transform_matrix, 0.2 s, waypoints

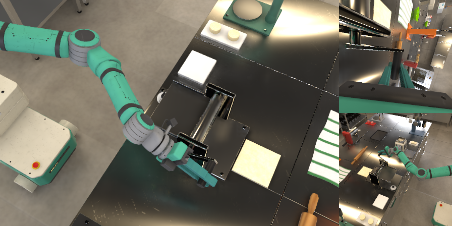R 1009 13 187, 87 -1 -49, 49 0 87, 26. Camera 1049 -308 1188, -23 42 -88, 88 48 0
matrix: 0.007 0.487 0.874 1.009 1.000 0.000 -0.008 0.013 -0.004 0.874 -0.487 0.187; gripper: 0.026

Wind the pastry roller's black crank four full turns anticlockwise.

matrix: 0.009 0.496 0.868 1.007 1.000 0.000 -0.010 0.013 -0.005 0.868 -0.496 0.189; gripper: 0.018
